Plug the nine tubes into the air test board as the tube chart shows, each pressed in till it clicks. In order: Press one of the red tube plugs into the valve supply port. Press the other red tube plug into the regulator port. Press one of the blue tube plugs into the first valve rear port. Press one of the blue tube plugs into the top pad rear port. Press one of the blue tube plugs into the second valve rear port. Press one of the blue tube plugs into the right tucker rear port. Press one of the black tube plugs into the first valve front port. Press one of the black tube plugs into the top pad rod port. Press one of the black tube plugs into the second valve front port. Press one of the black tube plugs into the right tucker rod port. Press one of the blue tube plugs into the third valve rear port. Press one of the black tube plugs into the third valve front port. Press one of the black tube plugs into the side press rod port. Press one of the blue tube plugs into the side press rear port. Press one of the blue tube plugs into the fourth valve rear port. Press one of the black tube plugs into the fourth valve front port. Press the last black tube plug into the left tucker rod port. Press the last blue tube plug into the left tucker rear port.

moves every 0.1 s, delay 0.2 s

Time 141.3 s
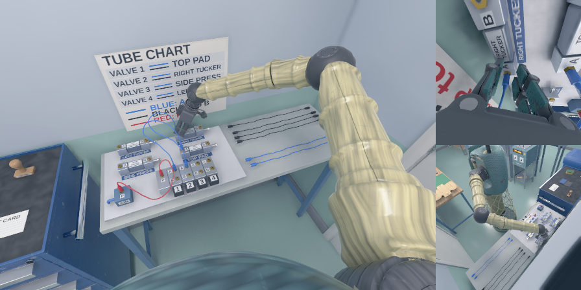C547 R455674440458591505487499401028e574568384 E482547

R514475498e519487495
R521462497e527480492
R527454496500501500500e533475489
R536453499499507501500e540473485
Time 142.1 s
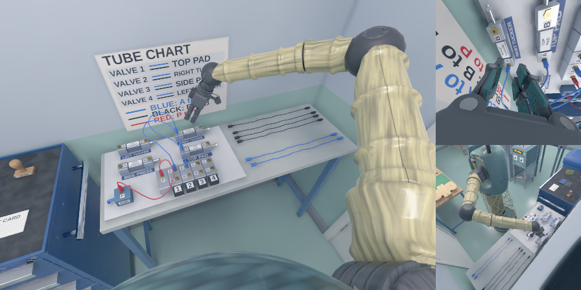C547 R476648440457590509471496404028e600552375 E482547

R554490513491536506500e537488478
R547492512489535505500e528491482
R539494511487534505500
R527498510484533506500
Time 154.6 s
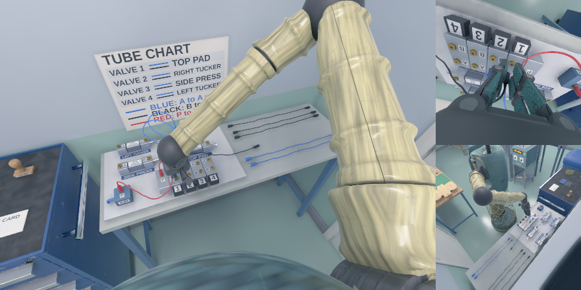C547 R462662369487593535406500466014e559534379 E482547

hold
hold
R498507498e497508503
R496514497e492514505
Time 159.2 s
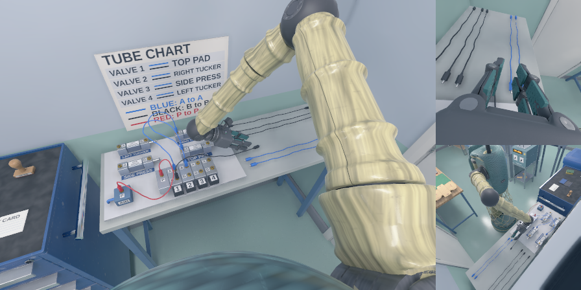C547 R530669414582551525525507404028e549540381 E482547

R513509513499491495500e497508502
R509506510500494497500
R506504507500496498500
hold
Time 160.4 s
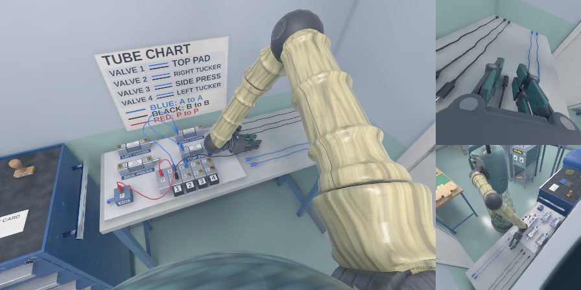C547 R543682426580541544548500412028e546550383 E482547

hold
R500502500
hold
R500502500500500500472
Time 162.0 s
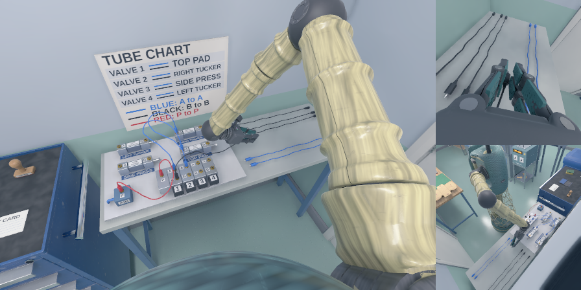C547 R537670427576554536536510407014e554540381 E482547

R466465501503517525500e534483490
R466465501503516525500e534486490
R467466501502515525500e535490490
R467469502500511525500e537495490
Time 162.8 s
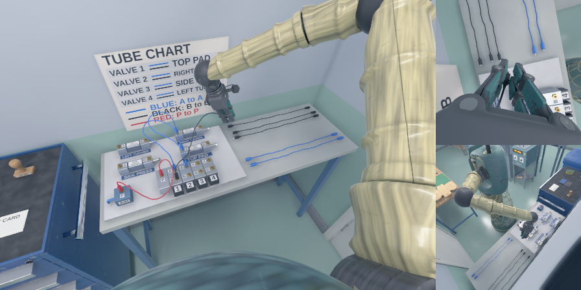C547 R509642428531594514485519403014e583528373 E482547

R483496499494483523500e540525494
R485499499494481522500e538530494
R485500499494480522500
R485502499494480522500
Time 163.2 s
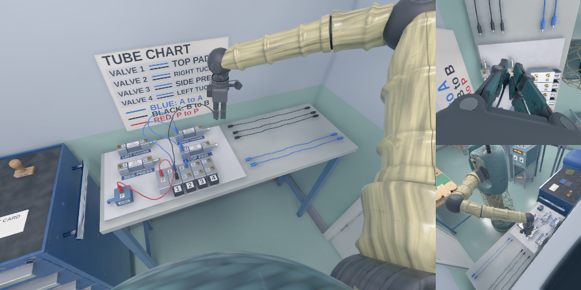C547 R501639428496600508501508400014e600535370 E482547

R486508499494480520500
R488525499495484516500
R490541499497490512500e502540507
R493544499499495507500e498533507
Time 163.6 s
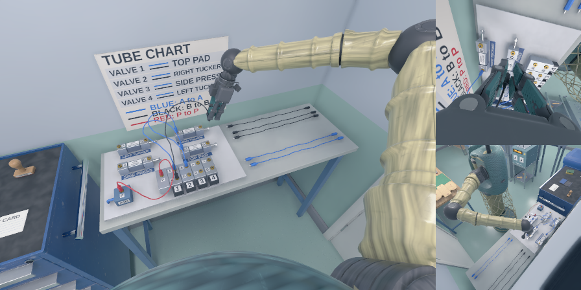C547 R495641427467594493528503404014e610549369 E482547

R497537499e496520505
R498527498e496514504
R498519498500500500500
R499512500
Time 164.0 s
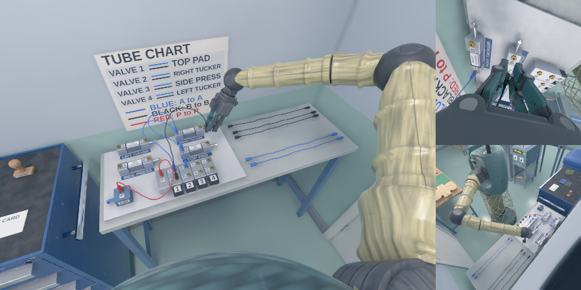C547 R493659427460591489534504406014e610562371 E482547

R499509500
R500504499
hold
hold
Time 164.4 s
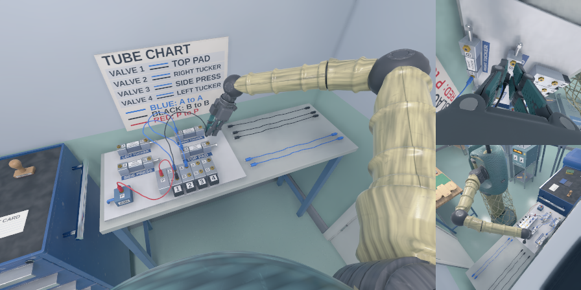C547 R493664427460591489535503406014e609566372 E482547

hold
R499500500
hold
hold
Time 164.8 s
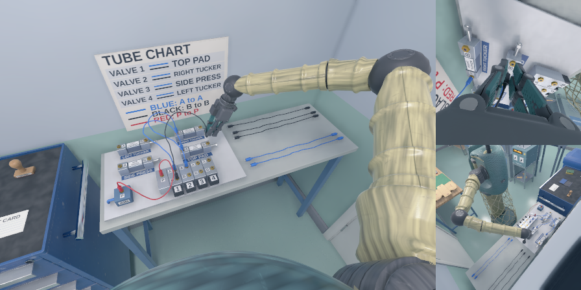C547 R493664427460591489534504406014e609566372 E482547

hold
R501507497
R502514495
R502516495
R501513497
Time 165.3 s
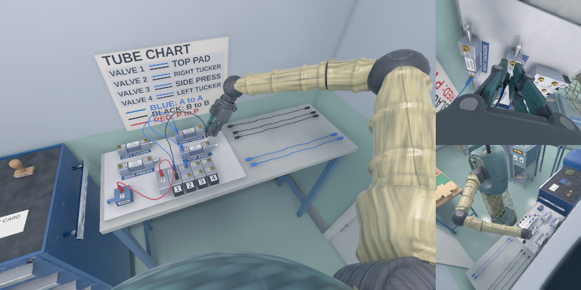C547 R493666426460591489535503406014e609567372 E482547

R501511498
R500510499
R500512500
R500514500
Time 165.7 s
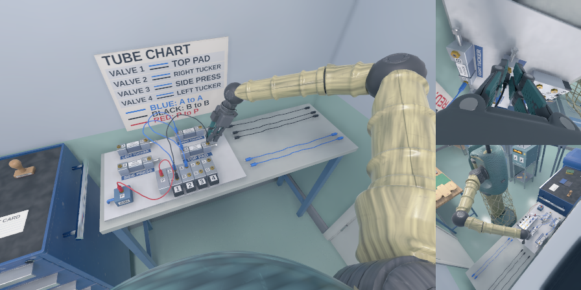C547 R494671425460591489535503406014e609568373 E482547

R500513500
hold
R500508500
hold
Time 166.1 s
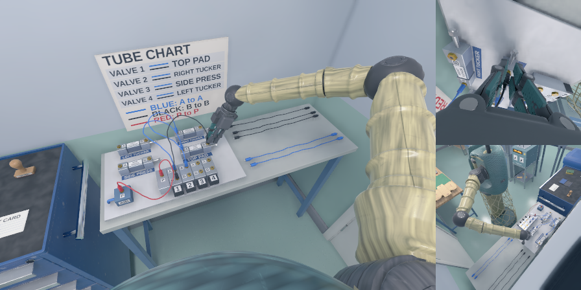C547 R494673425459590488535504406014e609570373 E482547

hold
R500505500
R500502500501500498514e498500501
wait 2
R499499500
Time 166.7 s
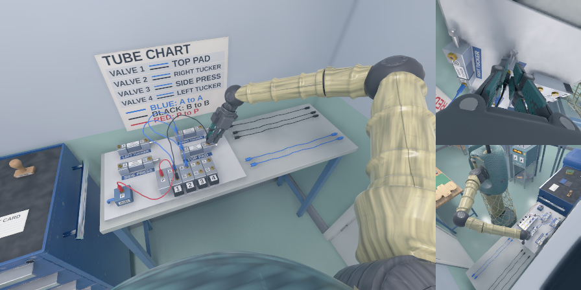C547 R494673425459591488535504406014e609570373 E482547

R500496500
R506487501
R513475503
R520461505e520486488
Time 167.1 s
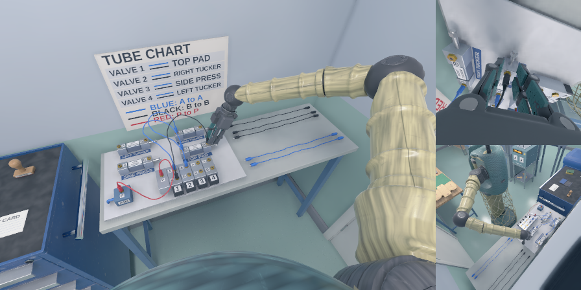C547 R494672425460591489535504406028e610568372 E482547

R524454506499502500500e525484484
R527453505499509499500e528482481
R528458502500518499500e531479477
R524472499500526499500e527479478
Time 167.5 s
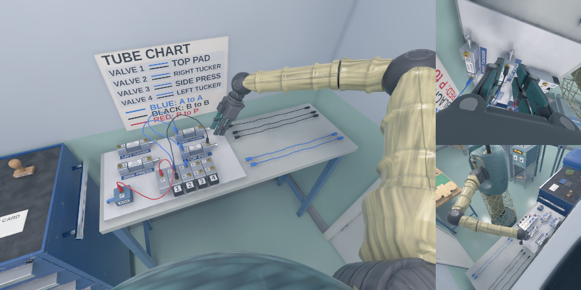C547 R503656428460591490532504405028e620561365 E482547

R519485496500532498500e521482481
R515491496500534498500e516483484
R515492497500535498500e513484486
R515492498498535498500e509484489
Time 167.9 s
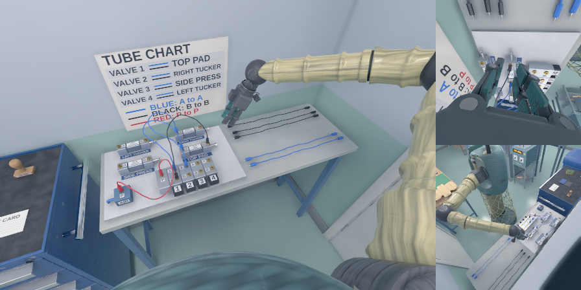C547 R512645427460592505498504400028e628555359 E482547

R514494500496536499500e504486493
R511497505493536501500e499490498
R508500510490535502500e492492504
R505501514487535503500e488495508
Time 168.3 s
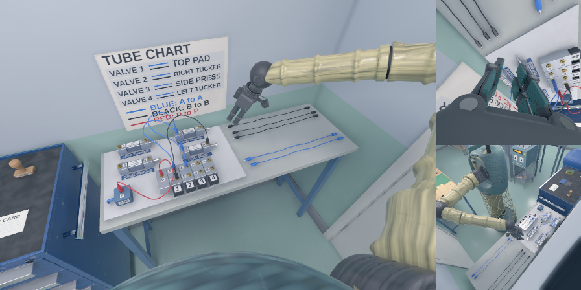C547 R520642427470593522442501419028e633548354 E482547

R503502517485535505500e487498510
R502503516485534506500e487500510
R502503516486534506500e488500509
R503504516486533506500e490502508
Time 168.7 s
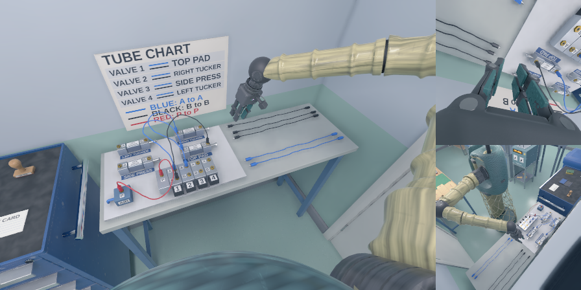C547 R522643433475595518410483461028e628546357 E482547

R502503516485533506500e490502508
R502505515484533506500e491505508
R503507514483531507500
R504511513482528509500
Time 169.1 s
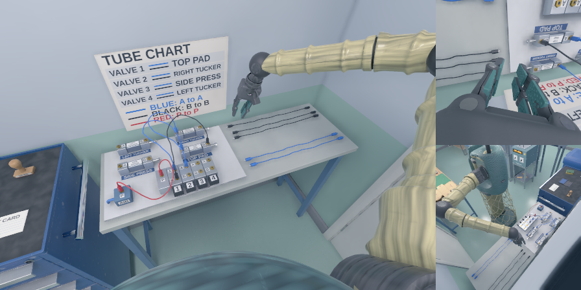C547 R524644440473596511404473507028e624547360 E482547

R505514511481526511500
R506518508479522512500
R507521506479519514500e504535504
R506523503480515516500
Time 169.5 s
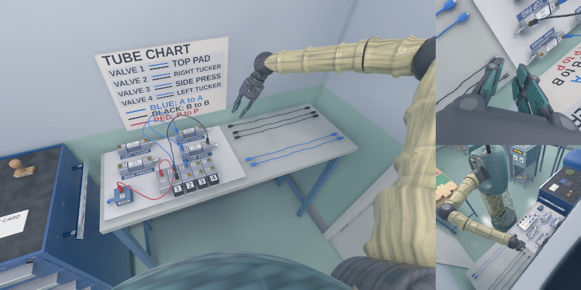C547 R526650446461592496425471559028e622555364 E482547

R507525500480512517500
R507525499480510517500
R507526498480509518500
R507525499482508517500
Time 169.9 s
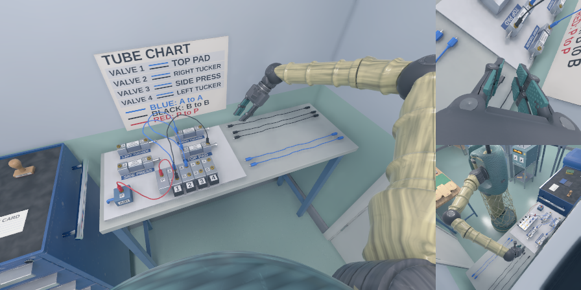C547 R528659447442579481444477580028e623567364 E482547

R507523499483508516500
R506519498485507514500e497535500
R504515498489505511500e498528498
R502512498492504508500e497522500
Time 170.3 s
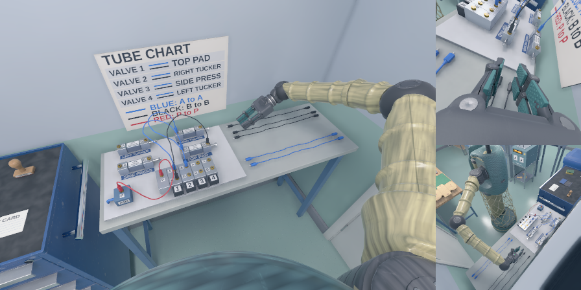C547 R532670446422555471459490591028e621583365 E482547

R501508499494503506500
R501506499496502504500
R500503499497501502500
R500502499
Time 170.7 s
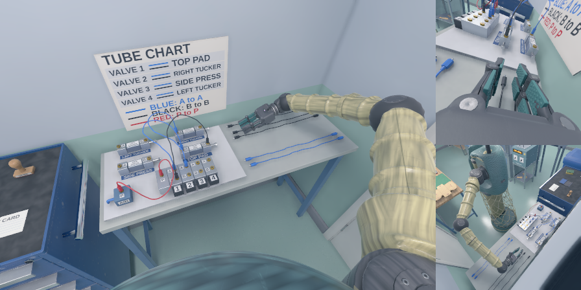C547 R533675446414540470466498594028e620593365 E482547

hold
hold
hold
R493508498
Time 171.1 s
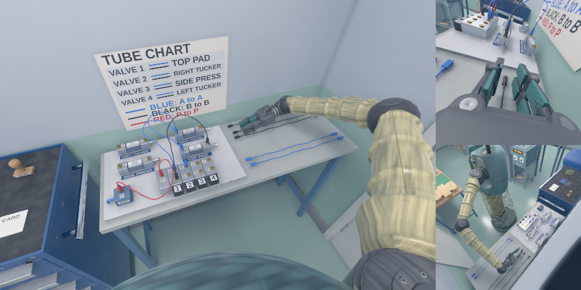C547 R534677446413538469467500594028e620595365 E482547

R488516497500499500500
R487518497
R491516498500499500500
R495513498
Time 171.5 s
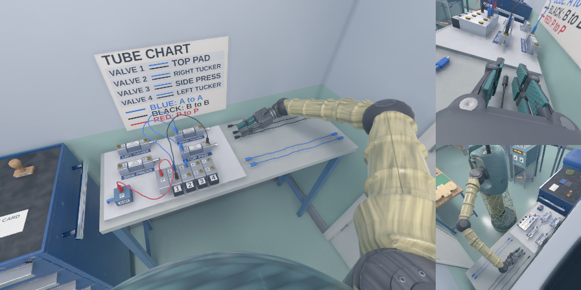C547 R531681445413538469466500594028e618596366 E482547

R497510499
R498506499
hold
R499501499500500500490
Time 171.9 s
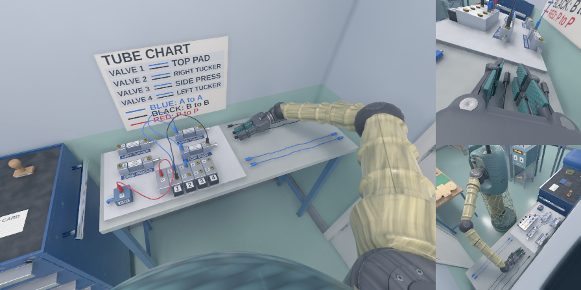C547 R529686445413537468466500594028e614600368 E482547

R499501499500500500490
R499501499501500500476
hold
hold
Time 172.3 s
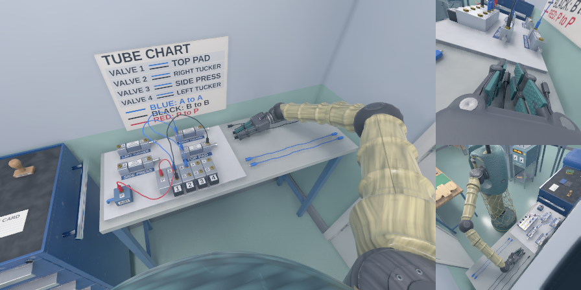C547 R529686445413537468465500594015e614600368 E482547

R499501500
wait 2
R499488498501500499500
R499476495503498499500
R499469484511492499500e520478492
R497470473518486498500e525475487
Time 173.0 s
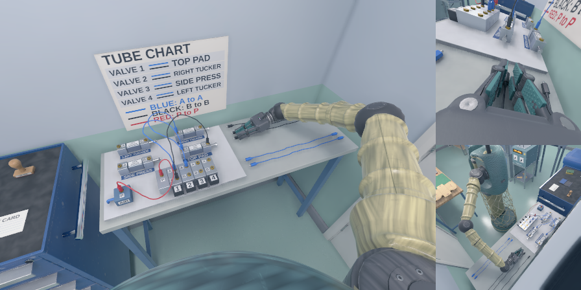C547 R528683444413538468465499594014e617596366 E482547

R497474467523483498500
R497479464525481497500
R497481463526480497500
R497481464526480497500
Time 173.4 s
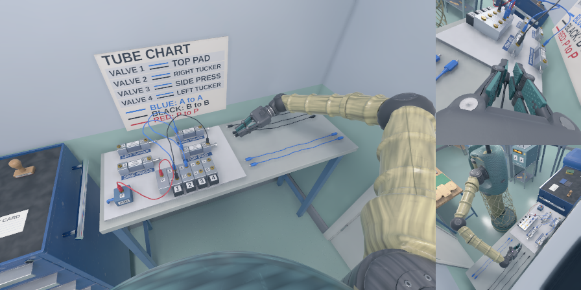C547 R528672433421550464447475581014e628585361 E482547

R498481464526480497500e523480482
R497481463526480497500e524484480
R494482462526481496500
R490484461525482495500
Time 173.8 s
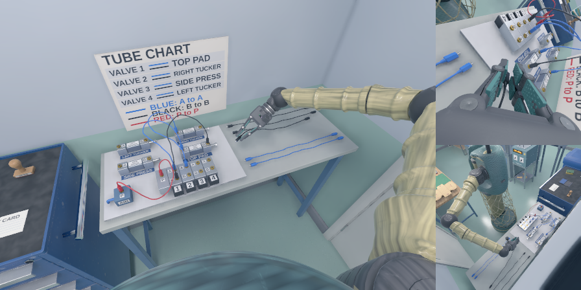C547 R527665419433565465428454553014e636578355 E482547

R483488458524483493500
R476490456523485490500e504484495
R468495455521489487500
R463500455520493486500
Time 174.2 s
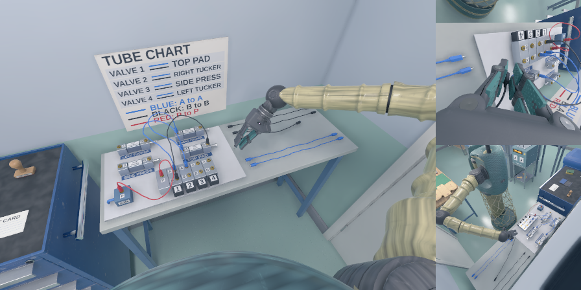C547 R522659403446581477416448512014e643571348 E482547

R460503457519495486500e466476527
R460504459517495486500e455478534
R463503462516496487500e448480536
R466503465515497488500e441482536
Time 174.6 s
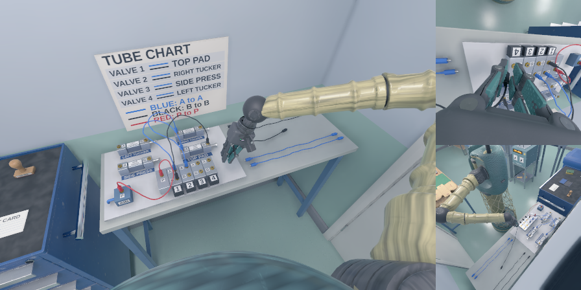C547 R505658381468595501406468485014e630559358 E482547

R468503468513497488500e436486535
R468503472512497489500e432489533
R468504484512496492500
R469505498511496495500
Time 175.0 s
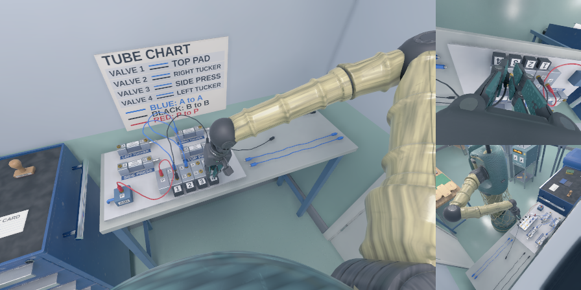C547 R492659368483597518404487476014e611554370 E482547

R475506511507496498500
R481505519505496500500
R488504518503497501500
R491503514502497501500e498505502
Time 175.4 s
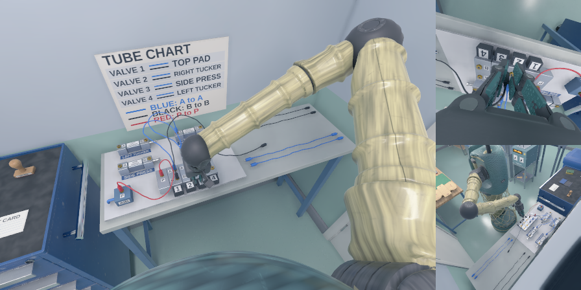C547 R479661366489594532405500470014e588551379 E482547

R493501510
R496501507501499500500
R498500503
hold
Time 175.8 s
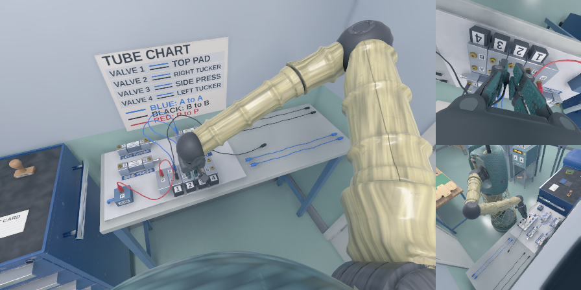C547 R474663372487593534406500466014e584553380 E482547

hold
hold
hold
R497507498
R495514497
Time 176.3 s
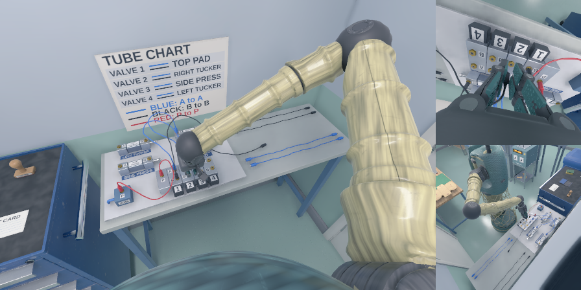C547 R474663373487593535406500465014e584553380 E482547

R495516498
R497513499
R499510499
R500509499
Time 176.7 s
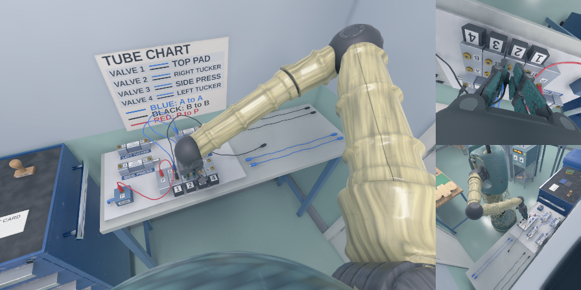C547 R473668372487593535406500465014e581555381 E482547

R500512500500500500500
R500513500
R500512500
hold
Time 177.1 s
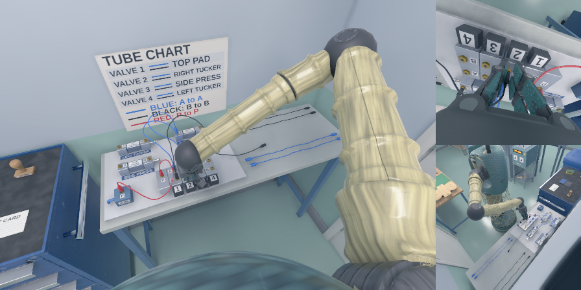C547 R472671373487592536406500466014e579558382 E482547

hold
hold
hold
R500505500e502504500
R500502500497500499514
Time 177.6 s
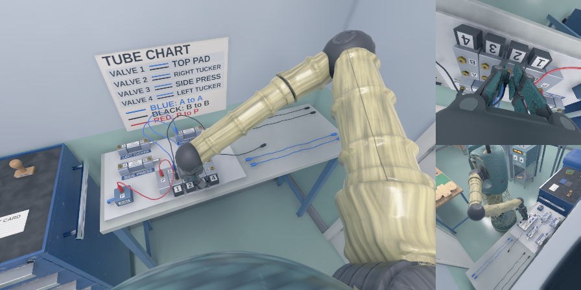C547 R472672373486592537406500466014e579559382 E482547

hold
hold
hold
R501497498
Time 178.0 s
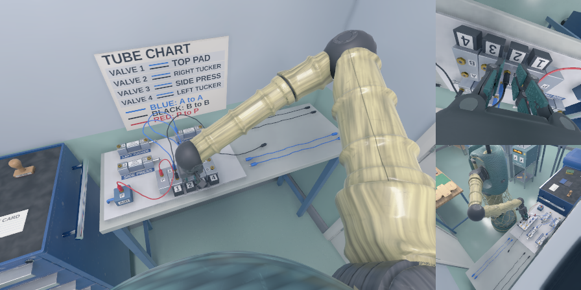C547 R472672372487593535406500466028e580558382 E482547

R503487493
R505475487500499500500
R510464484498497497500e511473492
R516459485495495492500e512466489
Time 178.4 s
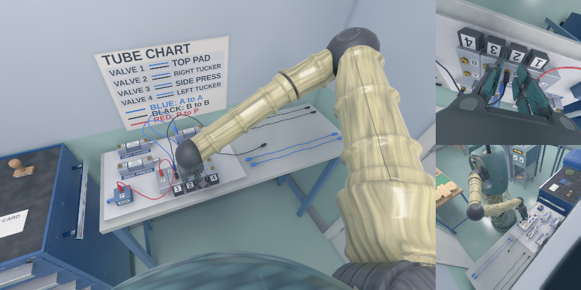C547 R474667369487593535406500465028e582555381 E482547

R521470498491492486500e510466490
R524484511488488481500e502472492
R525492517486486478500e493478495
R525493518486485477500e489485498
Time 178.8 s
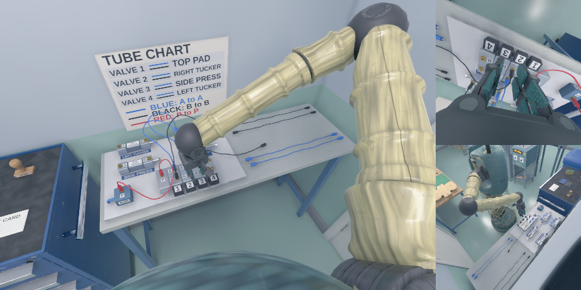C547 R481655368498596526411510456028e586544378 E482547

R524492518486486478500e485488500
R524493517486486478500e481492502
R525494518486485477500e478495504
R526494519486485477500e476496504
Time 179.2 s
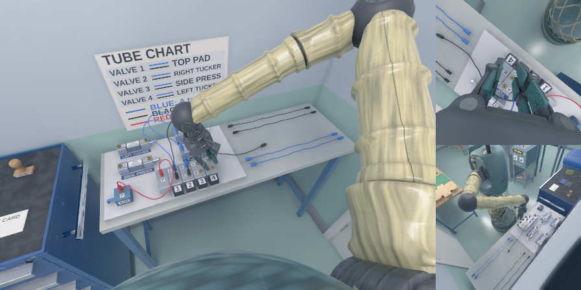C547 R493651376529595507431526432028e581536376 E482547

R528496522487485477500e476497504
R530500525488483478500e476502505
R534507530489481478500e478506506
R538515535491479479500e481506505
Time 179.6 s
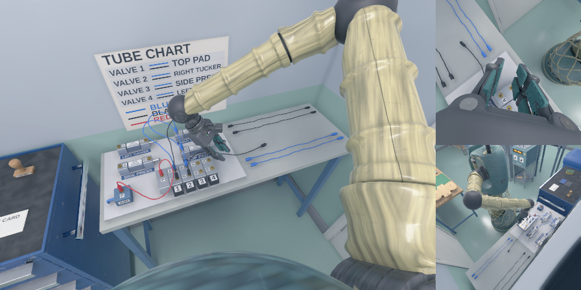C547 R504649384554584500455529416028e574535377 E482547

R540521539492477481500e484509505
R542524541493475482500e488511505
R542527542493475483500e490512505
R541528541494475484500e491513505
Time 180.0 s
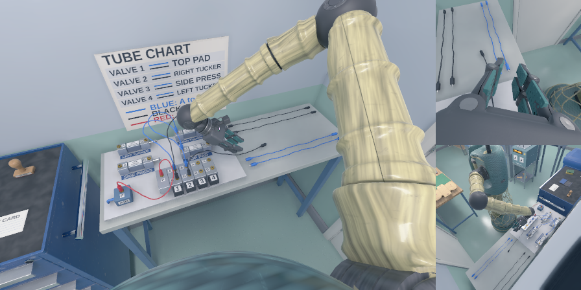C547 R520656399575566510492524403028e567538379 E482547

R538526540495476486500e493511504
R535524536495478487500e494510503
R530521530495482489500e495510503
R524516524496485491500e496507502
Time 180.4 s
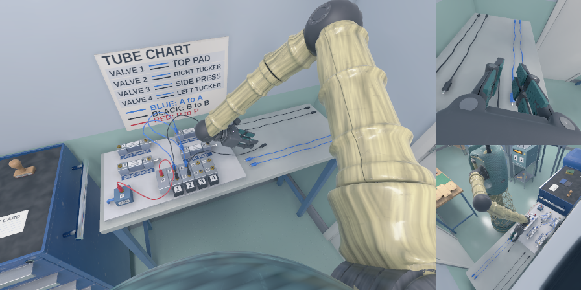C547 R539669418580548535534510407028e563544382 E482547

R518512518498488493500e497506502
R513509513499492495500e500505501
R509506510499494497500
R505504506499496498500
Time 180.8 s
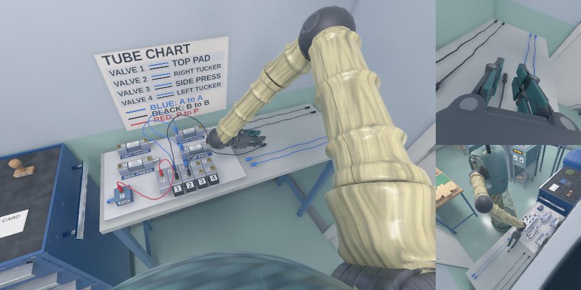C547 R547674426579542545549502413028e562547382 E482547

R502502503
hold
hold
R500499499
